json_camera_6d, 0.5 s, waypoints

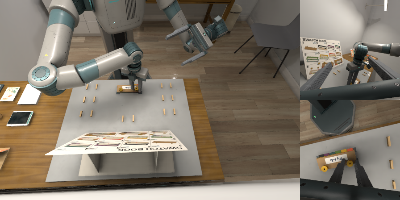R -78 -67 831, -2 51 86, 94 29 -15, 34. L 119 -226 651, -85 48 -23, -50 -86 5, 128. Base. Camera 722, 2 -52 -86
{"right": {"position": [-0.078, -0.067, 0.831], "rotation": [0.329, -0.808, 0.490, 0.944, 0.293, -0.151], "gripper": 0.034}, "left": {"position": [0.119, -0.226, 0.651], "rotation": [0.176, -0.157, -0.972, -0.503, -0.863, 0.049], "gripper": 0.128}, "base": [0.000, 0.000, 0.000]}

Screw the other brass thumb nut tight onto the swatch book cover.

{"right": {"position": [-0.080, -0.067, 0.831], "rotation": [-0.792, -0.534, 0.297, 0.611, -0.669, 0.423], "gripper": 0.034}, "left": {"position": [0.119, -0.225, 0.650], "rotation": [0.175, -0.158, -0.972, -0.504, -0.862, 0.049], "gripper": 0.128}, "base": [0.000, 0.000, 0.001]}
